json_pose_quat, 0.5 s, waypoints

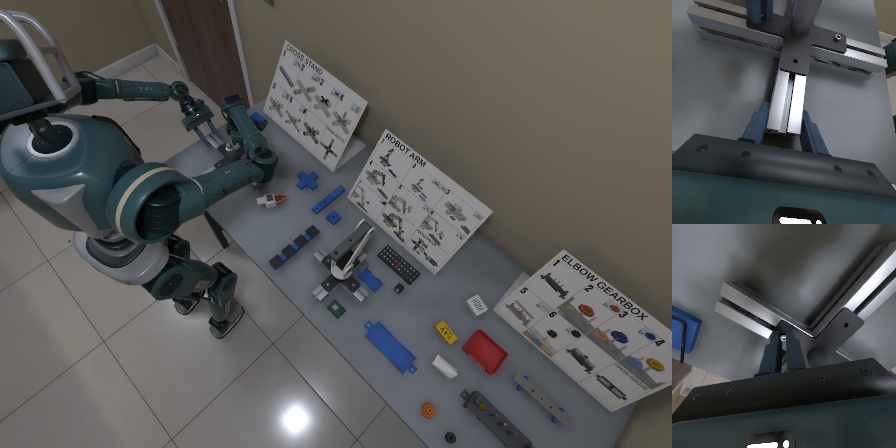R 498 -26 57, 0 0 -100, -83 -55 0, 8. L 470 113 24, -17 -72 -68, -97 23 0, 40. Base. Camera -97 -740 1158, 41 20 -89, 53 -85 5
{"right": {"position": [0.498, -0.026, 0.057], "rotation": [0.001, -0.881, 0.474, 0.003], "gripper": 0.008}, "left": {"position": [0.470, 0.113, 0.024], "rotation": [0.315, 0.570, -0.716, 0.250], "gripper": 0.040}, "base": [0.000, 0.000, 0.000]}

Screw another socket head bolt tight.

{"right": {"position": [0.497, -0.026, 0.057], "rotation": [0.003, -0.881, 0.474, 0.006], "gripper": 0.020}, "left": {"rotation": [0.314, 0.572, -0.715, 0.251], "gripper": 0.028}}
